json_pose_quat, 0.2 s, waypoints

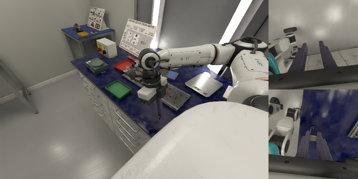R 262 -323 92, -30 -3 -95, 8 -100 0, 19. L 351 238 204, 0 0 -100, 100 -3 0, 35. Base. Head -43 43. Camera 130 -57 512, 53 -50 -68, -68 -73 0
{"right": {"position": [0.262, -0.323, 0.092], "rotation": [0.007, 0.987, 0.041, -0.153], "gripper": 0.019}, "left": {"position": [0.351, 0.238, 0.204], "rotation": [0.002, 0.716, 0.698, 0.000], "gripper": 0.035}, "base": [0.000, 0.000, 0.000], "head": [-0.751, 0.750]}

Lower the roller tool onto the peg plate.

{"right": {"position": [0.284, -0.341, 0.108], "rotation": [0.018, 0.983, 0.099, -0.154], "gripper": 0.014}, "head": [-0.753, 0.750]}
